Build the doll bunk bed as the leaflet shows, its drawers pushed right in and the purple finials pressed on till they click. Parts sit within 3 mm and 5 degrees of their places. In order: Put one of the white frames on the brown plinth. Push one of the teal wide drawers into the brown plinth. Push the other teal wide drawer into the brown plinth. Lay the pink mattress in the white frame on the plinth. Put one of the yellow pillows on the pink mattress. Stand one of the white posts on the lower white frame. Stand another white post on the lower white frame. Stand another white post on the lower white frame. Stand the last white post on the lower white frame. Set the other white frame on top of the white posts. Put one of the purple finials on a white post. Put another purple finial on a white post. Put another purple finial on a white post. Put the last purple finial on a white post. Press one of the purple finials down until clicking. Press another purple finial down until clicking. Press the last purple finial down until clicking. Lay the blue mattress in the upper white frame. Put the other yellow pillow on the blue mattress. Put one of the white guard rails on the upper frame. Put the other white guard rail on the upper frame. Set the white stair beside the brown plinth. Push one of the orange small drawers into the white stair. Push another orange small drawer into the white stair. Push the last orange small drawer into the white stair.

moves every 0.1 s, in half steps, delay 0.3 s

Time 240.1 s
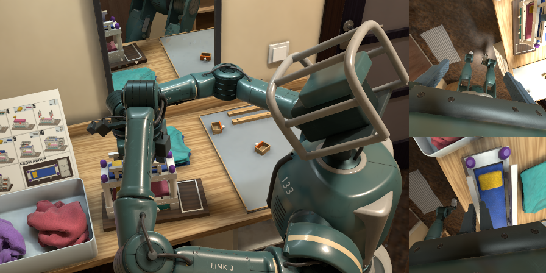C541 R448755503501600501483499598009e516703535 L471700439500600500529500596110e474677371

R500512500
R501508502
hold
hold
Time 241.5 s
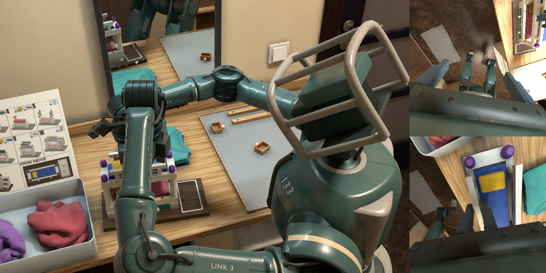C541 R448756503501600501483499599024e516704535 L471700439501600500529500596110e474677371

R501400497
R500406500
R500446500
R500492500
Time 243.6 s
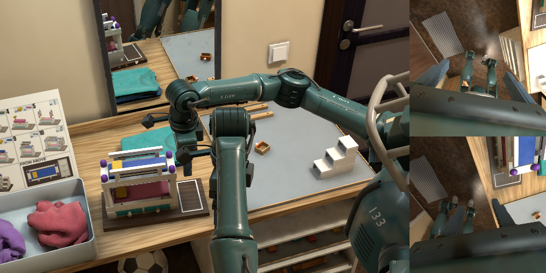C541 R492732479500600501482499598056e558692509 L515700415500600500528500596110e518677348

hold
hold
hold
hold
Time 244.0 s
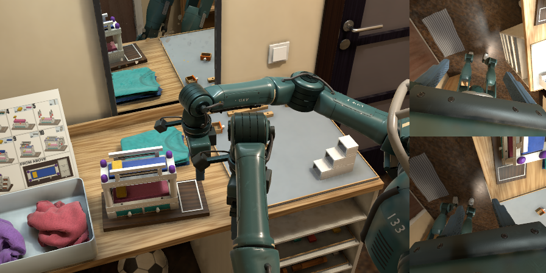C541 R495732477500600501482499598056e562692507 L518700413500600500528500596110e522677346

hold
hold
R524506514500490500500
R549512529500480500500
R570518545500472500500
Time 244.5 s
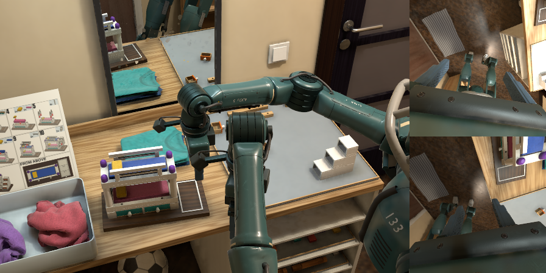C541 R495732477501600501482499598056e562692507 L518700413500600500528500596110e521677346

R582522550500466500500
R588524553499464498500
R592526556499464498500
R591524554499464498500
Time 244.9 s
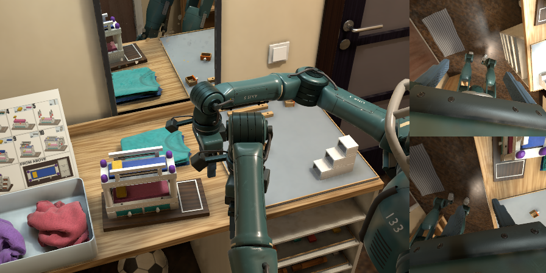C541 R506735484500600502467498594056e573696521 L518700413501600500528500596110e522677346

R591524554499462498500
R589522555499462498500
R592524556501462497500
R591524554501462497500
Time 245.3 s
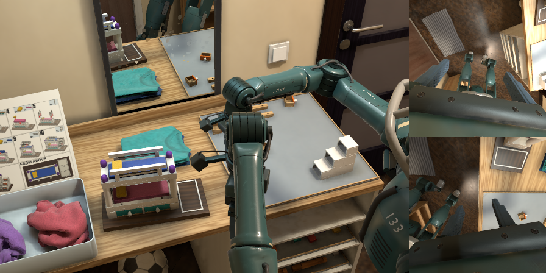C541 R526740495499600501443499582056e591700535 L518700413501600500528500596110e522677346

R591524554499464498500
R591524554500464500500
R591524554500462500500
R589522555499462498500
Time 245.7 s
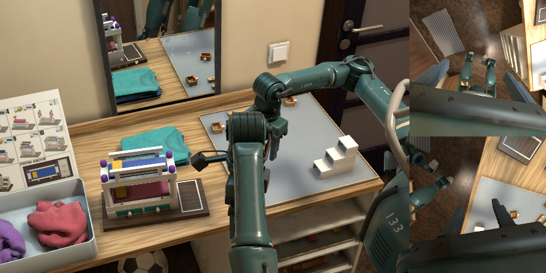C541 R545745507500600501422499563056e613703542 L518700413501600500528500596110e522677346

R590522557499464498500
R592524556500464500500
R591524554502462499500
R588524553502462499500
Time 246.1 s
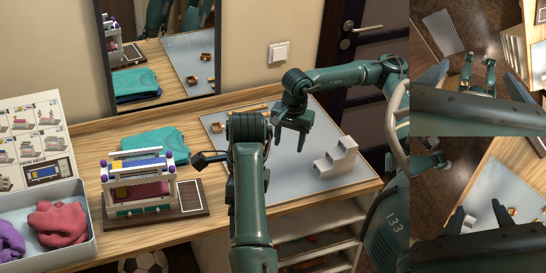C541 R565750519499600501408499539056e638704542 L518700413501600500528500596110e522677346

R589524555499464498500e597498460
R591524554499464498500
R588526553500462500500
R588526553502462499500
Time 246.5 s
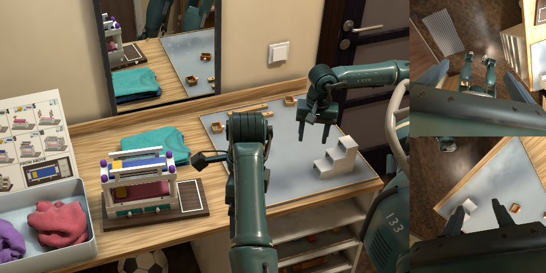C541 R582755530499600501401498516056e656703537 L518700413501600500528500596110e522677346

R585526553502464499500e560496452
R579532549499466498500e548500459
R568538542500470500500
R543540526500480500500
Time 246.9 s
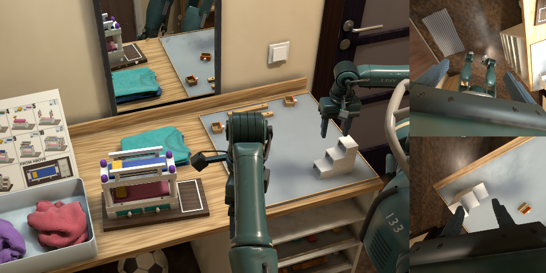C541 R603761543499600501401499485056e677702524 L518700413501600500528500596110e522677346

R517536509
R503522501502498499500
R500508500
hold
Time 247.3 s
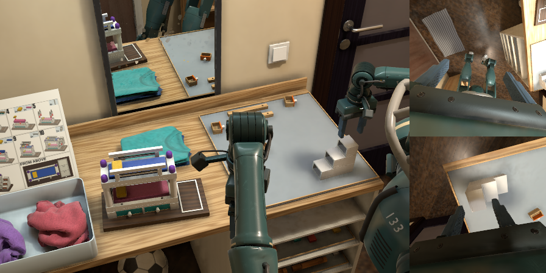C541 R615769550499600500405498468056e682701519 L518700413500600500528500596110e522677346

hold
hold
hold
hold
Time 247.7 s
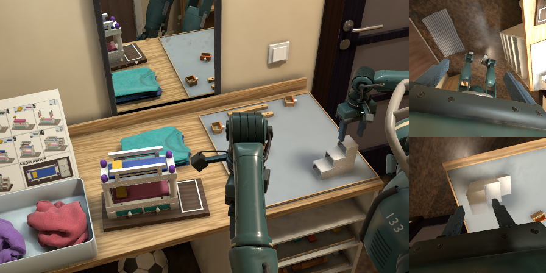C541 R615771550499600500406499467056e682701519 L518700413500600500528500596110e522677346

R498500501
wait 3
R502516499
R502532499
R502538499
